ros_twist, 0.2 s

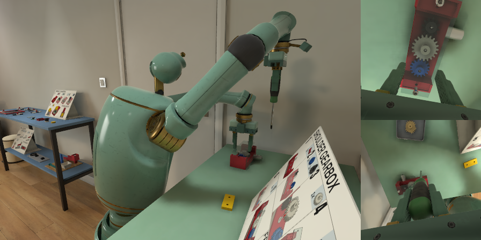R 547 -224 347, 0 0 -100, -76 -65 0, 29. L 502 -104 79, 0 0 -100, 63 -77 -1, 55. Base. Camera -3 -829 399, 28 93 -22, 96 -30 -2

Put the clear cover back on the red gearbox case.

right_twist: {linear: {x: 0.000, y: 0.000, z: 0.000}, angular: {x: 0.00, y: 0.00, z: 0.00}}
right_gripper: {position: 0.020}
left_twist: {linear: {x: -0.003, y: 0.002, z: -0.033}, angular: {x: 0.00, y: 0.00, z: 0.00}}
left_gripper: {position: 0.045}
cmd_vel: {linear: {x: 0.000, y: 0.000}, angular: {z: 0.00}}
